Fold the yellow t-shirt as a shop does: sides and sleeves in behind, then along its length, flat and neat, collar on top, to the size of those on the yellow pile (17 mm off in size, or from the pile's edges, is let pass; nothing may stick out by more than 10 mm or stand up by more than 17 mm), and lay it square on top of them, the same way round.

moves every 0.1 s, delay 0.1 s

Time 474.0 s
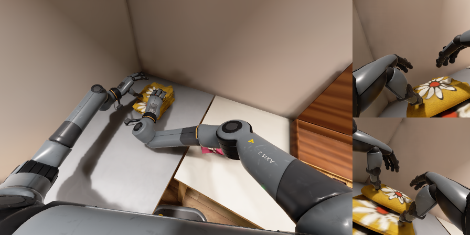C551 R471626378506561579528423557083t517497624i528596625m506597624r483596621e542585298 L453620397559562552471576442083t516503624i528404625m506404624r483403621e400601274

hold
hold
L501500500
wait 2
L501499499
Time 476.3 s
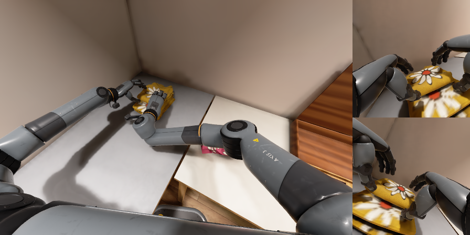C551 R471629378500574568534436569065t517507624i527588624m506590624r484588621e544585298 L449626390551579534463556425060t517490624i527414625m506412624r484414621e386581275

R500502501495500503500t500499500i500498500m500498500 L500506500496500502500i500501500r500502500
R501502501494500503500t500501500m500499500r500497500e503496503 L500506500496500502500t500494500i500504500m500502500r500502500
R501503500494500503500t500507500i500496500m500498500 L499505500497500502500t500499500i500502500m500504500
R501503500494500503500t500502500i500497500m500495500r500497500 L499506500497500502500t500496500i500503500m500502500r500502500
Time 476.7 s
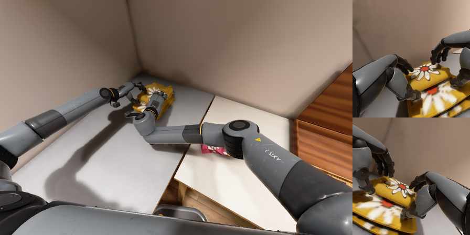C551 R471630378496579561537444574060t517510624i527584624m506588624r484585621e546585299 L449629389548583529462549422057t517489624i527416625m506414625r484417621e386578277

R500503500493500503500 L500505500496500502500t500501500i500501500m500502500
R500502501493500503500t499500500i500499500m500495500r500497500 L501504500496500502500t500498500i500501500r500502500
R501503501493500503500t500503500i500497500m500500499 L501505500495500503500t500494500i500504500m500502500
R501504501493500504500t500507499i500495500m500499500r500498500 L500505501495500503500t500500499i500501500m500501500r500502500e501489509
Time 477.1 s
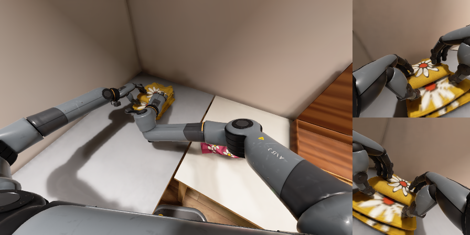C551 R471632378493584553539453579052t517513624i527582624m506583625r484582621e547584299 L449631389546585524460544419052t517487624i527419625m506417625r484418621e386576279

R501504501492500504500t500512499i499492500m500498500 L501503502494500503500t500496500i500503500m500502500r501506500e502490509
R501503502492500504500t500509499r500498500 L501503501493500503500t500502500i500501500m500503500r500501500
R501502502492500504500t499494500i500502500m500497500 L501503501493500504500i500501500
R501502501492500504500t500491501 L500503501492500504500r500499500
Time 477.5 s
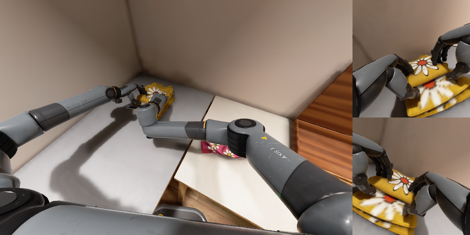C551 R471633378488589543542465584038t517523623i526574624m506581624r484581621e548585299 L449633389542589516459535416047t517483624i526421625m506419625r485422621e387572283

R501502501492500504500 L501502502492500504500
R501503501492500504500t500494500 L501503501493500504500
R500503501495500503500t499494500 L501502501495500503500
hold
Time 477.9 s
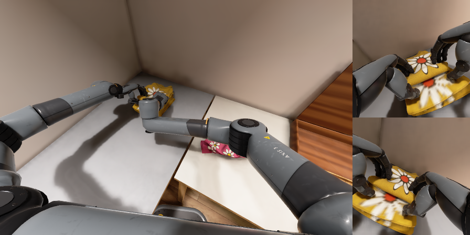C551 R472634379482593532544478587045t518517623i526578624m506579624r484579621e549585300 L449635390537593506457522413048t517485624i526422625m506421625r485421621e389570287

Rt499495500 L500500500
hold
Lm500501500r500500501
Rt499497501
R500501500t500501500r500495500 Lt500498500i500501500r500504500
R501501501501500499500t500506500i500497500m500499500r501494500 L501501501501500499500t500494500i500503500m500501500r501506500
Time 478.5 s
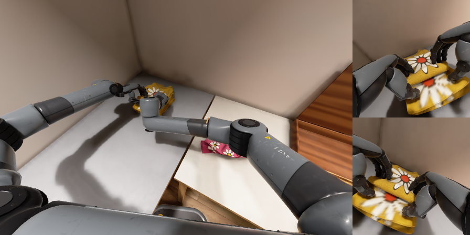C551 R471634379481593531544480588048t517514623i526579624m506579624r484579621e550585300 L449635390536593504457520412047t517485624i526422625m506421625r485421621e389570287

R501501502502500499500t500508499i500496500m500498500 L501501502503500498500t500496500i500504500m500504500r500503500
R501501503503500498500t500508500 L501501502503500498500t500497500i500502500m500502500r500504500
R501501502503500498500t500505500i500497500m500497500r500498500 L501501502502500499500i500502500m500502500r500502500
R501501502503500499500t500505500i500496500m500497500r500497500 L501501502502500499500r500503500
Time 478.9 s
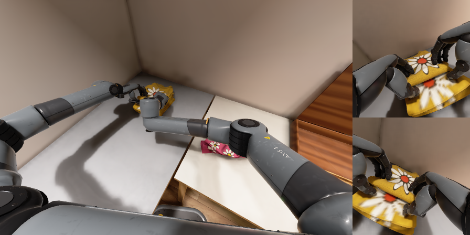C551 R472634379483593533543477587039t517521623i526575624m506578624r485574621e549585300 L450635390538592507457524413040t517481624i526425625m506424625r485426621e389571287

R501501502502500499500m500497500r500496500 L501501502503500499500t500496499i500504499m500502499r500503500
R501501502502500499500t500504500i500496500m500496500r500496500 L501501502503500499500t500498500i500503500m500502500r500501500
R501501502502500499500r500497500 L501501502502500499500t500496500i500504500m500504500r500502500
R501501502502500499500t499500500r500497500 L501500502502500499500
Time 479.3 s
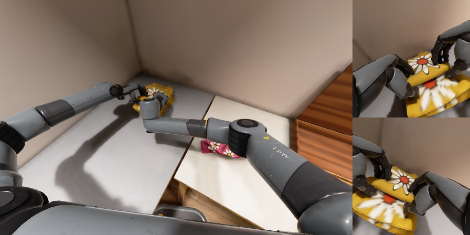C551 R472635380484592536543474586031t518526623i526571624m506574624r485570621e549585300 L450635391539592511457528414035t517479623i526428624m506425624r485429621e389572286

R501500502502500499500t499501500i500498500m500497500r500497500 L501500502502500499500t500496500i500504500m500504500r500503500
R501500502t499502500i500497500r500497500 L501500502501500499500m500504500
R501500502501500500500t500503500m500497500 L501500502t500497499m500501500r500504500
R502499502t500504500i500497500r500498500 L501500502t500499500i500502500m500501500r500501500
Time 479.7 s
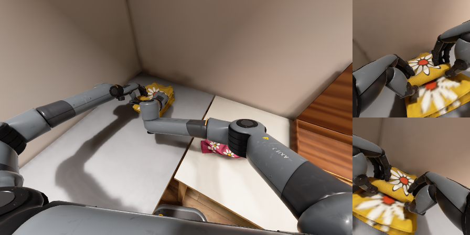C551 R473634381485591538542471586026t517527623i526569625m506571624r486566621e549585300 L450635392540591513458531415028t517475624i525432625m506430624r486432621e390573286

R502499502t500504499i500497499m500497500r500498500 L501499502i500501500r500503500
R501499502499500500500t500501500i500498500r500497500 L502499502t500497500i500502500m500501500r500503500
R500499502498500501500e500495503 L502498502498500501500t500493499i500504499m500502500
R501498502497500502500 L501498502496500502500t500493498m500502500r500502500
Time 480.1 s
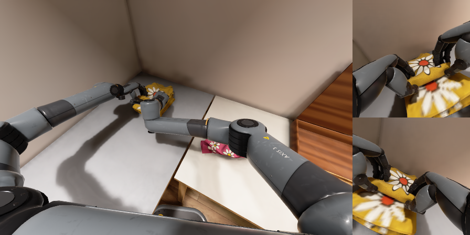C551 R473634382485591538543471586019t517531623i525566624m506568624r486564621e549585300 L451635393540591513458531415025t517474623i525433625m506431624r486436621e390573287

R502497502495500502500t500501500i500499500m500499500r500498500 L501498502494500503500t500494499i500504499m500502500r500502500
R502497503494500503500 L502498502493500503500m500502500
R501498502495500503500i500499500m500499500 L502497502494500503500
Ri500498500m500499500 Lt500498500i500502500m500502500r500502500
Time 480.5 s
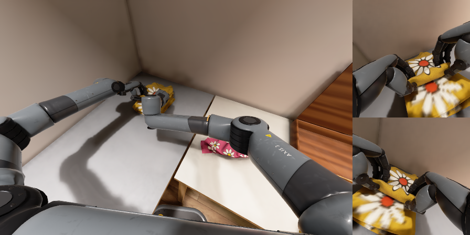C551 R473633383482593532543478587019t517530623i525565624m506567624r486561621e550583301 L451634393537593506457522413015t517467622i525438624m506434624r486438621e391571290

Rt500502500m500499500r500499500 Lt500497500
Rm500499500 Lt500497499i500502500m500502500r500502500
Rm500499500 Lt500497499i500503500m500502500r500502500
R500500500t500502500i500499500m500498500r500499500 Li500502500r500502500
Ri500498500 Lt500500501r500502500
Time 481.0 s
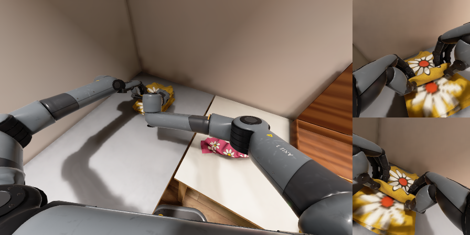C551 R474633383481593530544481588016t517532623i525564625m506565624r486560621e550583301 L451633394536593503457520412010t517464622i525440624m506436624r486440621e392571291

Rr500498500 Lt500501501r500502500
Rt500502500m500498500 Lt500498500i500502500m500502500
R500500501t500502499i500498499r500498500 L500500501t501496499i500503500r500502500
R501500502 Lt501495498i500503499m500503499
Rt500502500 L501500501i500503499r500502500
Rt500502500m500499500 Lt500496499i500503499r500502500
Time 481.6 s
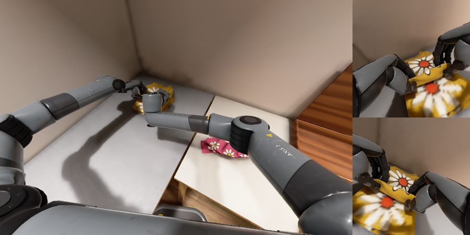C551 R474633383481593530544481588012t517533623i525561624m506563624r486558621e550583301 L451633394536593503457520412008t517464622i525441624m506438624r486442621e392571291

Ri500499500 Lm500502500
hold
Rr500499500
R501500501i500498500m500499500 L500500501
hold
R500499500
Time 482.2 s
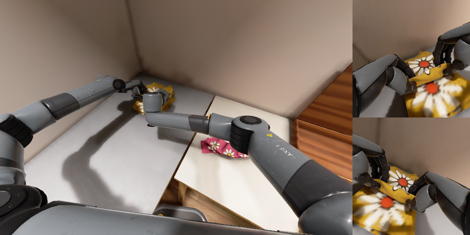C551 R474633383481593530544481588011t517534623i525561624m506562624r487557621e550583301 L451633394536593503457520412007t517463622i525441624m506439624r487444621e393571291

R500498500t500503500m500499500 L500499500i500503499
R500498500r500499500 L500498500
R500498500t500503499
Rt500503499i500497500m500498500r500498500
